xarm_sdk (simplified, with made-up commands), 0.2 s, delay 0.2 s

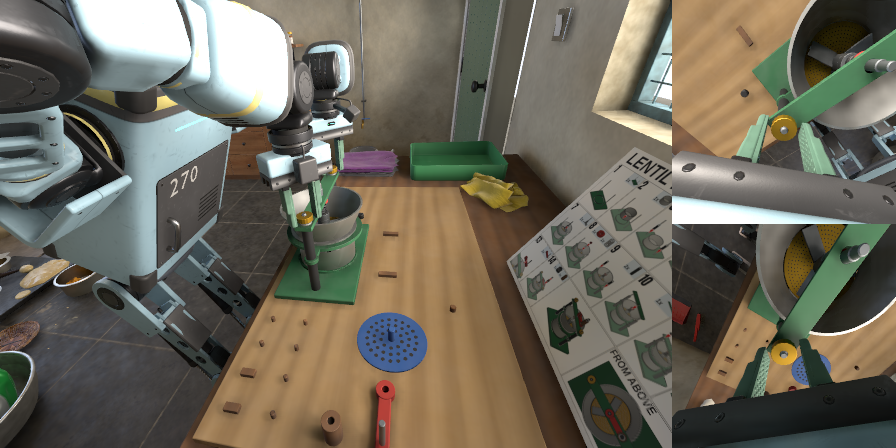R 385 -113 1004, 0 0 -100, 71 71 0, 39. L 384 118 1004, 0 0 -100, -76 -65 0, 39. Base. Camera 555 -554 1265, -21 83 -52, 98 20 -9
right.set_servo_cartesian([385.3, -113.0, 1003.5, 179.9, 0.2, 135.1])
right.set_gripper_position(299)
left.set_servo_cartesian([384.4, 117.7, 1003.9, 179.8, -0.1, -49.6])
left.set_gripper_position(299)
base.move(0.0, 0.0, 0.0)

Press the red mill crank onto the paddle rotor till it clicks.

right.set_servo_cartesian([404.2, -136.1, 995.9, 179.8, 0.2, 133.2])
left.set_servo_cartesian([401.0, 142.0, 1026.6, 179.8, -0.1, -48.2])
base.move(-0.2, 0.0, 0.0)
